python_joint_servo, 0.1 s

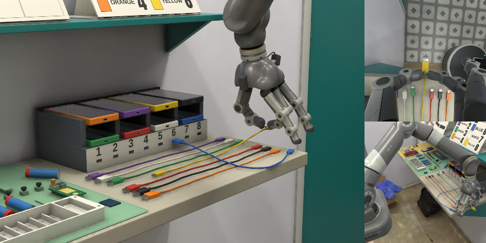R joints -36 55 -48 94 -135 -57 -7, 640 -39 34, -3 -27 -96, -100 -7 5, 9, tips 0 -17 158, 30 95 176, 0 15 160, -30 95 176. Torso joints 780. Camera -204 1061 352, 70 -68 -22, -70 -72 -1
arm.servo_j([-0.636, 0.968, -0.831, 1.642, -2.354, -0.994, -0.121])
arm.gripper.move(0.009)
arm.move_thumb(0.000, -0.017, 0.158)
arm.move_index(0.030, 0.095, 0.176)
arm.move_middle(0.000, 0.015, 0.160)
arm.move_ring(-0.030, 0.095, 0.176)
torso.move(0.780)

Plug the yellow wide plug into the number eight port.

arm.servo_j([-0.643, 0.957, -0.825, 1.652, -2.369, -0.969, -0.177])
arm.gripper.move(0.000)
arm.move_thumb(0.000, -0.011, 0.155)
arm.move_middle(0.000, 0.006, 0.155)
arm.move_ring(-0.030, 0.095, 0.177)
